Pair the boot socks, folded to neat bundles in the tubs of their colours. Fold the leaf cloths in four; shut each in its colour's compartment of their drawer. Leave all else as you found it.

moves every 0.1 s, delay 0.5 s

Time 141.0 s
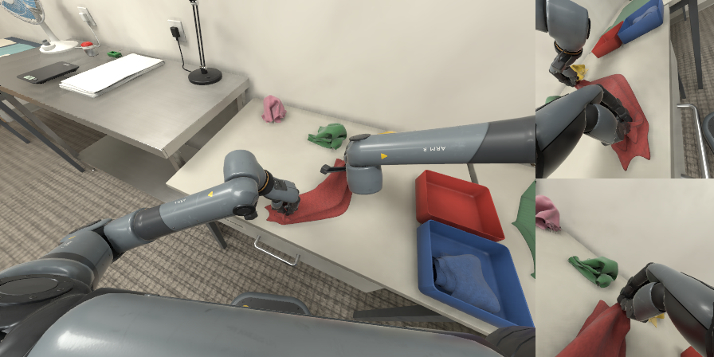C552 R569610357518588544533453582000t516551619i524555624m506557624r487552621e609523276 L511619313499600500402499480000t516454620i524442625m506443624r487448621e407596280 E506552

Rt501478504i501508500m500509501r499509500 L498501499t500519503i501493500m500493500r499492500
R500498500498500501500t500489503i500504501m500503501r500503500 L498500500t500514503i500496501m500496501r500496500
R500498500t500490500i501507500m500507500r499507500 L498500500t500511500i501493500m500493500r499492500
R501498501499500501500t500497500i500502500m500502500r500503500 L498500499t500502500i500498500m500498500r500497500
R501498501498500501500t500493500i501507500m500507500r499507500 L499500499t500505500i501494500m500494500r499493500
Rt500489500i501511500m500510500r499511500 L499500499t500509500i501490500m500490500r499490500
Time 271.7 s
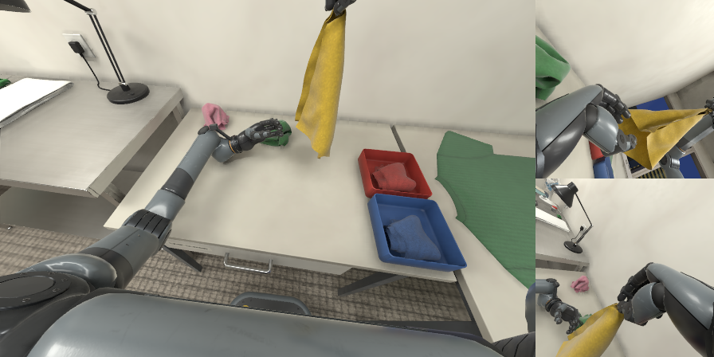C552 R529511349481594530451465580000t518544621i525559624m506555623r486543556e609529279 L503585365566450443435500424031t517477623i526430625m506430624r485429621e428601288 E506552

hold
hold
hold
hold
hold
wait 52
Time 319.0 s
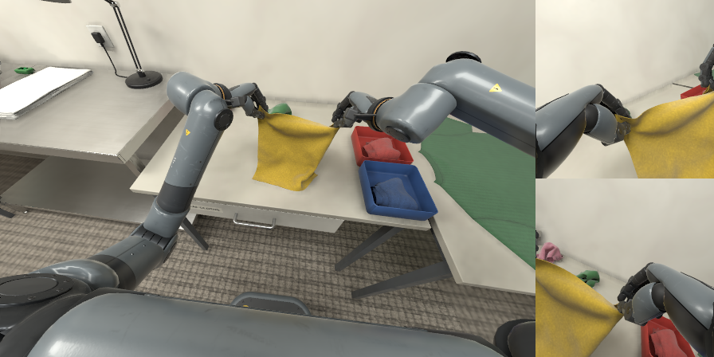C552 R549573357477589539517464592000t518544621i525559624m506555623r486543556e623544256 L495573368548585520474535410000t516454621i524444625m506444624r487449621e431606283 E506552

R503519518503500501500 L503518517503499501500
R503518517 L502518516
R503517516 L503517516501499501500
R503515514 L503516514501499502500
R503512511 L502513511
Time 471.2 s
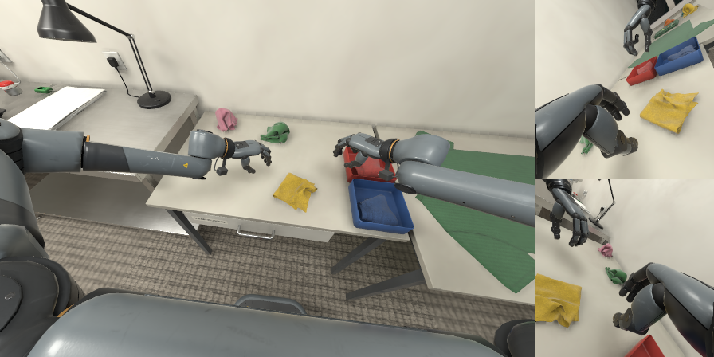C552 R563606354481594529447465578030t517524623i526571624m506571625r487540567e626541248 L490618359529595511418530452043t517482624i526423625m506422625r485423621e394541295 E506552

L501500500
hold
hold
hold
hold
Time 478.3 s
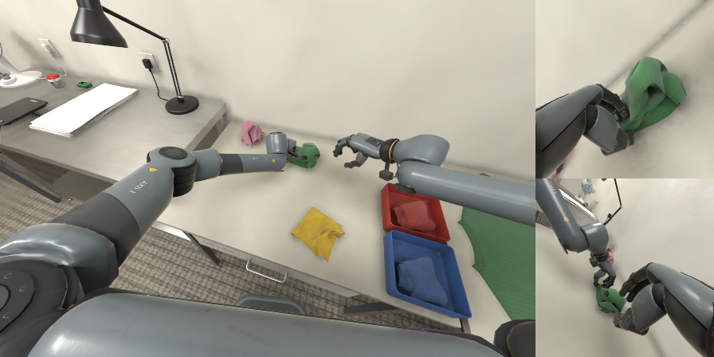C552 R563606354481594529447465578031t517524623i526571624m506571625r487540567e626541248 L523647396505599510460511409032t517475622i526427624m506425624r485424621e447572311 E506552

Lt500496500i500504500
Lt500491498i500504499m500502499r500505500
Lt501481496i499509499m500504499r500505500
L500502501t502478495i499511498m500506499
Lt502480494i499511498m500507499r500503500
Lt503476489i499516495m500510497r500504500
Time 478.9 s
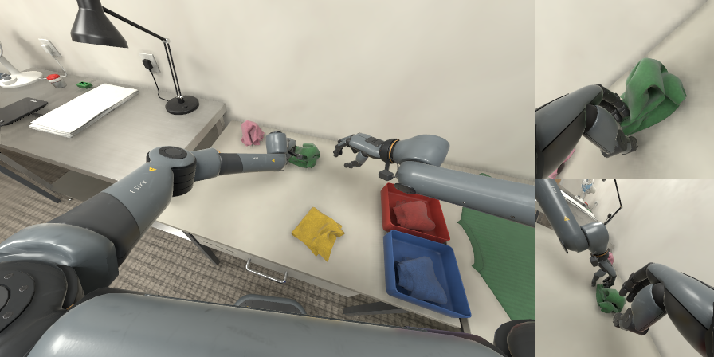C552 R563606354481594529447465578031t517524623i526571624m506571625r487540567e626541248 L523646396505599510460511409037t517480624i526427624m506427625r485427621e447572312 E506552

L500500500t502484493i499512496m500509498r500506500
L500502500t501491497i499509498m500505499
Lt500497500i500505499m500503500r500504500
Lt500501501i500504499m500502500r500504500
Lt500502502i500503500
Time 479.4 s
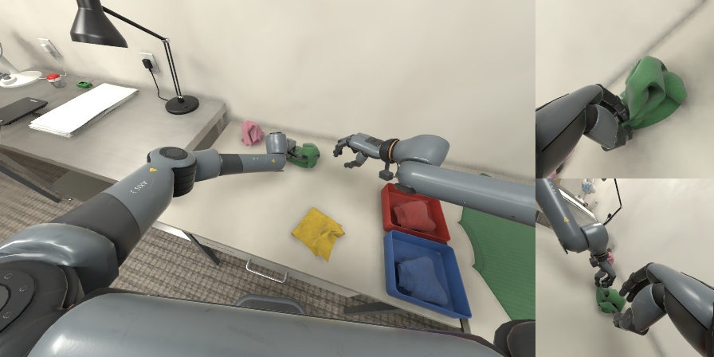C552 R563606354481594529447465578031t517524623i526571624m506571625r487540567e626541248 L523647396505599510460511409005t518458619i525438623m506434623r486433621e447572311 E506552

L500501500t500504502i500501501m500501501r500503500
Lt500504502i500500501m500500501
L500502500t499504501r500502500
hold
Lt499503501
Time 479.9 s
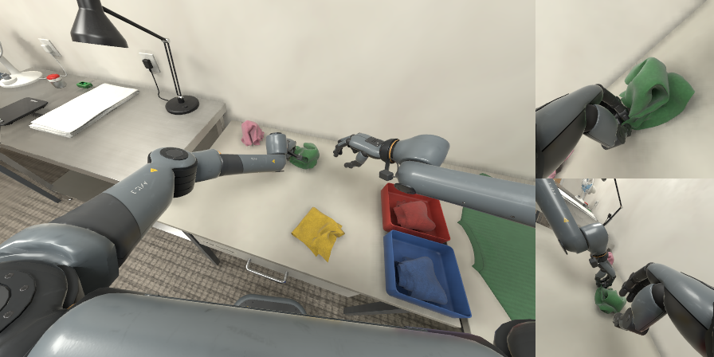C552 R563606354481594529447465578031t517524623i526571624m506571625r487540567e626541248 L523647396505599511460512409002t518457620i525440623m506439623r486440621e447572311 E506552

Lt500499500i500501500m500501500r500501500
Lt500496499i500503499m500502500
Lt501487496i499508498m500504499
Lt503476489i499514494m500508497
Lt504472485i499517492m500509496r500501500
Lt504472485i499518492m500510496
hold
Lt504472485r500501500
hold
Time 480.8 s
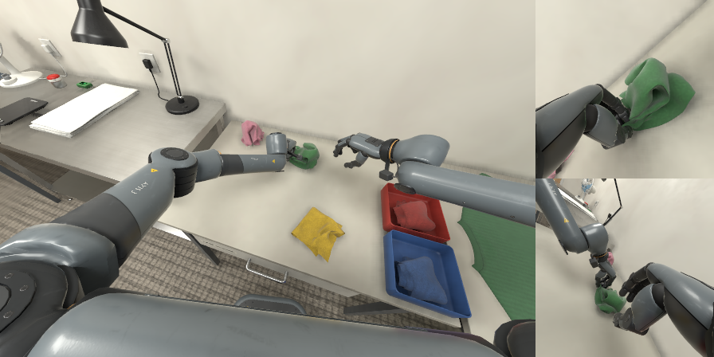C552 R563606354481594529447465578031t517524623i526571624m506571625r487540567e626541248 L524647396505599511460512409002t517460622i525442624m506441624r487444621e448572311 E506552

Lt504471485r500501500
hold
L499502500i498519492m500511496
Lr500501500
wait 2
R501499500498501502500 L500494499500500500500t504470484i498520492m500511495
R502497499497503504500 L500484498501500499500r500501500
R502495497496504506500 L500472497503500499500m500511495
R501494495494504507500 L500465496504500499500i498520491m500512495
R501493496494505507500 L500461495504501498500
R500494497494505508500 L499462495503501498500t505469483r500501500e481482504
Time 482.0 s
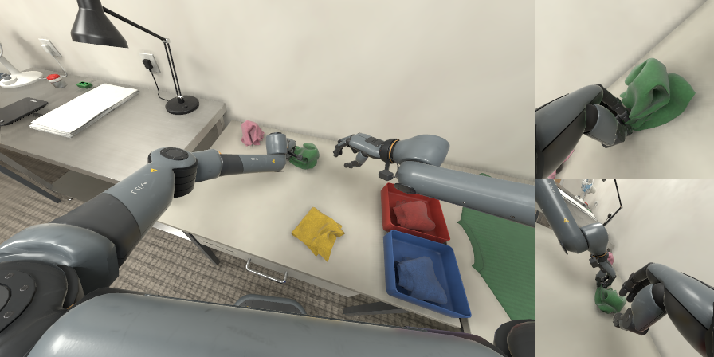C552 R563606354480594528448465578031t517524623i526571624m506571625r487540567e626541248 L523647396505599511460512409000t517458622i524442624m506442624r487447621e448572311 E506552

R501496497493504510500 L498463495503501498500e483481504
R500495498492504511500 L498462494503501498500e482482502
R499495498492504512500 L496463493503502498500e482482501
R497496497492503513500 L495463493504502499500
R496495498492503513500 L495463492504502499500
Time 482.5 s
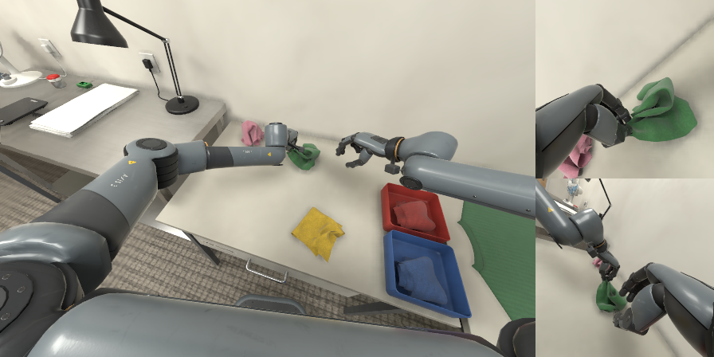C552 R564603352471593522458467585031t517524623i526571624m506571625r487540567e626537247 L523630394508598517460518410000t517459622i524443624m506443624r487448621e439567313 E506552

R495496498492503513500 L494464492503502498500
R495496499492503513500 L494463492503502498500
R494496499492503513500 L493463491503502499500
R494497499492503513500 L493464491503502499500e483481495
R494498499492503513500 L494464491503502498500e486482496
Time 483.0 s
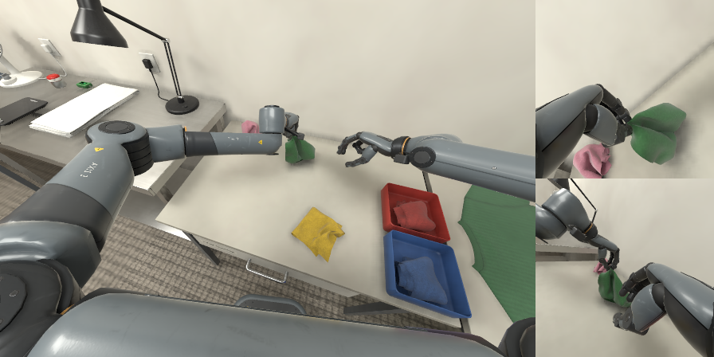C552 R563601351452587511471472591031t517524623i526571624m506571625r487540567e625534247 L522610391511597524458526413000t517459622i524443624m506443624r487449621e429558314 E506552

R494499499493503513500 L495464492503502498500e486483494
R494500499493503513500 L495463492503502498500e487483495
R494502499494502514500 L494464492503502498500e487485494
R493502499496502515500t500499500e501524497 L494463492503503498500e487485493
R494502499497503515500e501529494 L494463493503503498500e489483493
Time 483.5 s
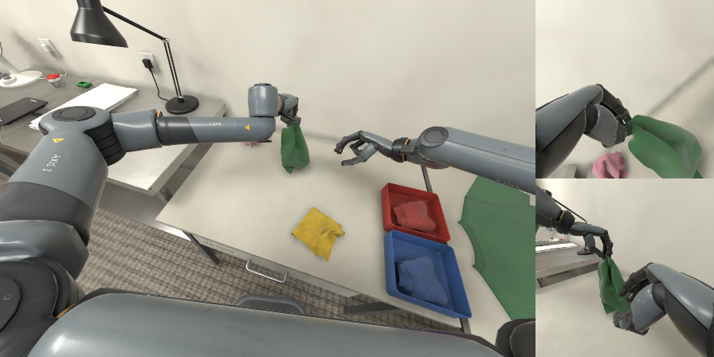C552 R559599350433574503482480596031t517524623i526571624m506571625r487540567e625538247 L518590386515594529456533416000t517459622i524443624m506443624r487449621e419549312 E506552

R494502498497503515500e500530493 L494462493504502498500e488483492
R494502499498503515500e499531493 L494462492504502498500
R493503499498503515500m500501500e497533493 L494464492503502498500
R492502499497503515500e496533491 L494463493503502498500
R492502499497503516500e494534492 L494463494503503498500
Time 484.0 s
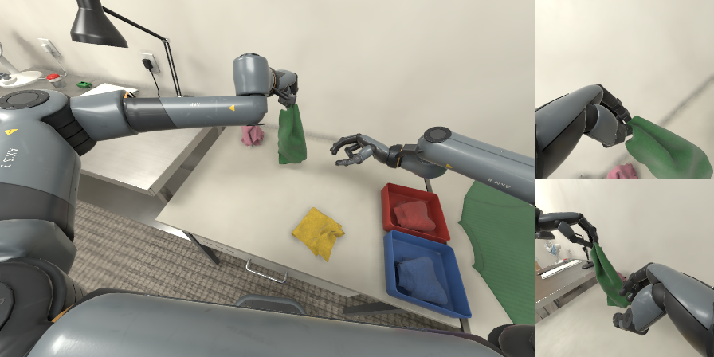C552 R555599349416554500491487599031t517523623i526571624m506571625r487540567e626546248 L515570382520592534454540420000t517459622i524443624m506442625r487449621e412541308 E506552

R492502500497503516500e492535492 L495463493504503498500
R492502500497503515500i500501500e489536491 L495463493504502498500
R491502500498503515500e487536491 L494463493503502498500
R490503499498503515500e485535491 L494464493503502498500
R490502500497503514500e484532491 L495468494503502498500
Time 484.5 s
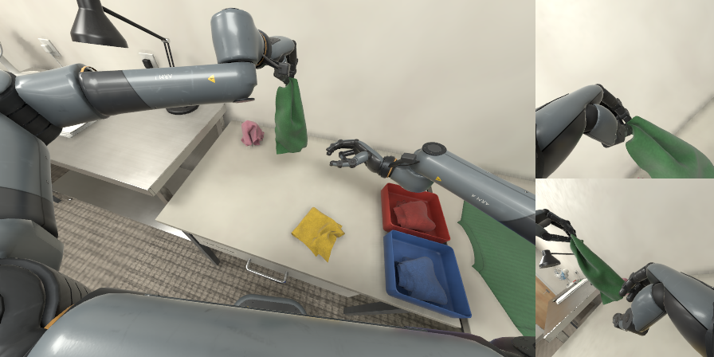C552 R551599349404529503500491600032t517523623i526571624m506571625r487540567e625562244 L512550379525588539453547425000t517459622i524443624m506442625r487449621e407532304 E506552

R492502500498503512500e484529492 L496471495503502498500
R494502500499502509500e486523493 L496478496502502498500
R495501500499501507500e489516495 L497483497502501499500
R497500500499501504500e494508498 L499492498
hold
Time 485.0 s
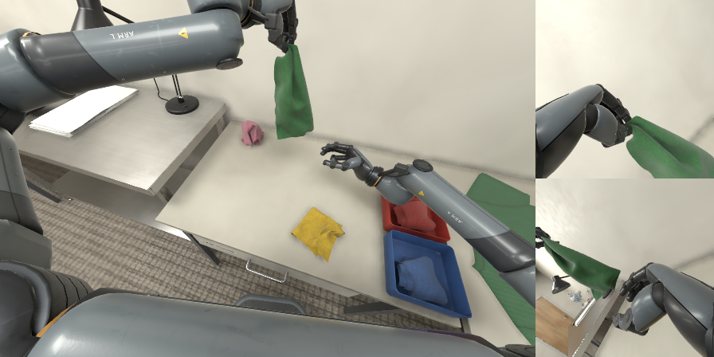C552 R546599349400501507507496600032t517523623i526572624m506572625r487540567e619581239 L510530375530585544452553430000t517459622i524443625m506442625r487449621e403525300 E506552

L500500500
hold
hold
hold
hold
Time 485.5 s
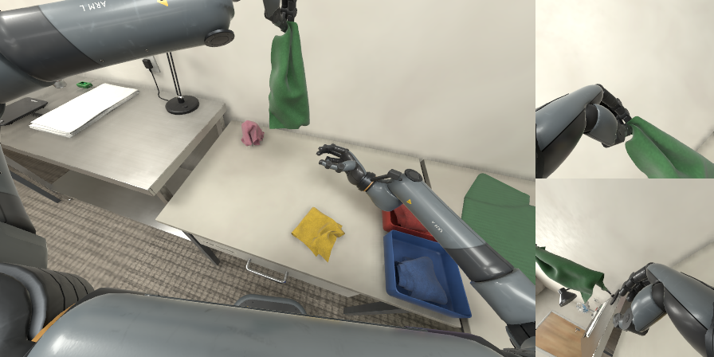C552 R544599349401488510511500599032t517523623i526572624m506572625r487540567e612592236 L508521374533583546451556433000t517458622i524443625m506442625r487449621e402521298 E506552

hold
hold
hold
hold
hold
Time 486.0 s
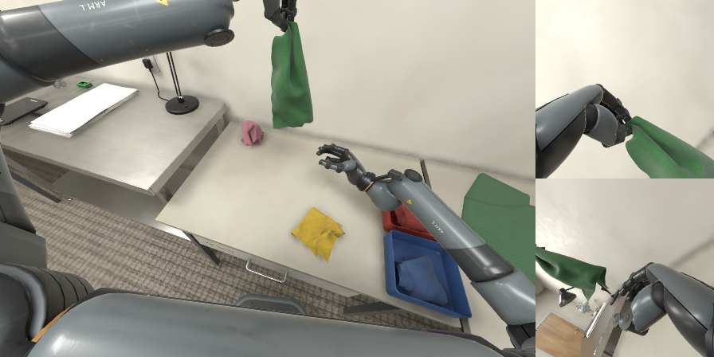C552 R544599349401488511511500599032t517523623i526572624m506572625r487540567e612592236 L508521374533583546451556433000t517458622i524443625m506442625r487449621e402521298 E506552

hold
hold
hold
hold
hold
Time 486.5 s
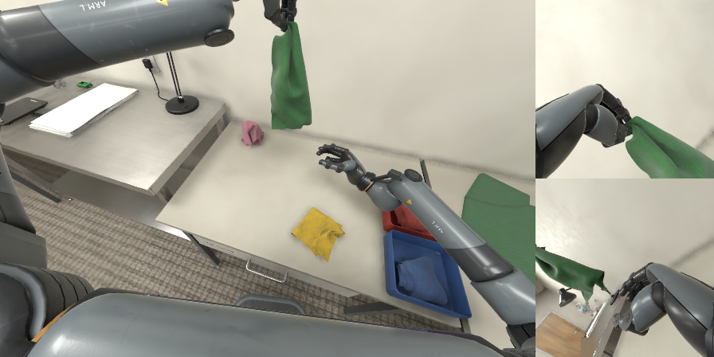C552 R544599349401488511511500599032t517523623i526572624m506572625r487540567e613592236 L508521374533583546451556433000t517458622i524443625m506442625r487449621e402521297 E506552

hold
hold
hold
hold
hold
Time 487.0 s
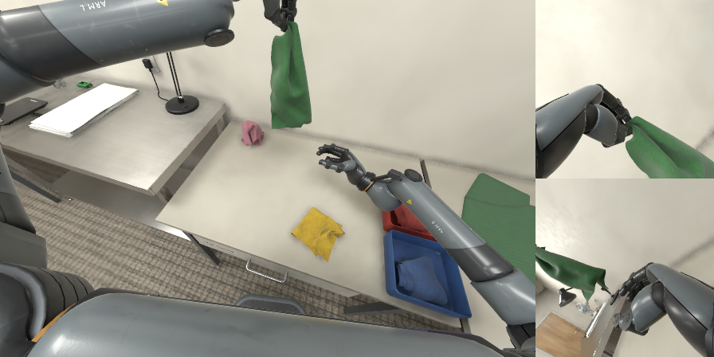C552 R544599349401488511511500599032t517523623i526572624m506572625r487540567e612592236 L508521374533583546451556433000t517458622i524443625m506442625r487449621e402521297 E506552

hold
hold
hold
hold
hold
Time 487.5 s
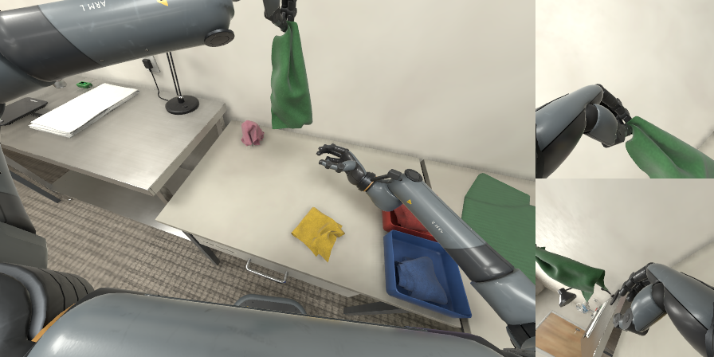C552 R544599349401488511511500599032t517523623i526572624m506572625r487540567e612592236 L508521374533583546451556433000t517458622i524443625m506442625r487449621e402521297 E506552

hold
hold
hold
hold
hold
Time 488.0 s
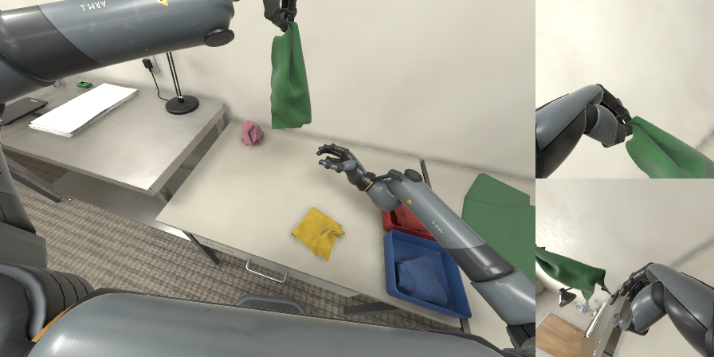C552 R544599349401488511511500599032t517523623i526572624m506572625r487540567e612592236 L508521374533583546451556433000t517458622i524443625m506442625r487449621e402521298 E506552

hold
hold
hold
hold
hold
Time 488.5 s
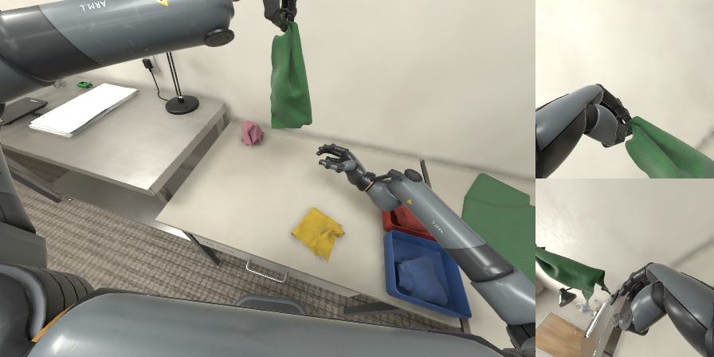C552 R544599349401488511511500599032t517523623i526572624m506572625r487540567e612592236 L508521374533583546451556433000t517458622i524443625m506442625r487449621e402521297 E506552

hold
hold
hold
hold
hold
